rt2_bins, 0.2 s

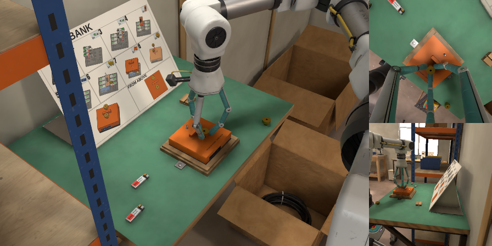R 439 -209 911, 0 0 -100, 16 -99 0, 19, tips 0 -16 199, 14 7 198, -14 8 198. Camera 94 429 1582, 40 -63 -66, -85 -53 -1

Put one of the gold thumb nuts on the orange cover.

0 128 128 129 128 128 66 249 128 128 128 128 128 128 128 128 128
